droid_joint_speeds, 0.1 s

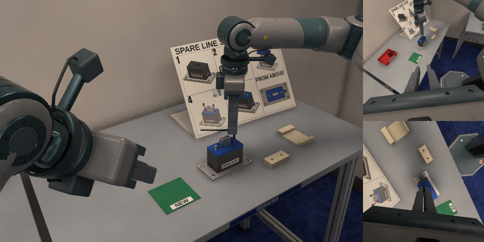R joints 101 57 -88 115 -80 97 -154, 533 -316 112, 1 0 -100, -53 85 0, 4. L joints 87 52 -46 133 -70 77 13, 436 105 279, 18 -68 -71, -97 -26 0, 24. Torso joints 606. Base. Camera 122 359 586, 57 -65 -49, -77 -64 -5

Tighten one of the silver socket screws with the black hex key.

[0.19, -0.01, -0.25, -0.04, 0.05, -0.10, 2.03, 1.00, 0.00, 0.00, 0.00, 0.00, 0.00, 0.00, 0.00, 0.81, 0.001, 0.000, 0.000, 0.00]
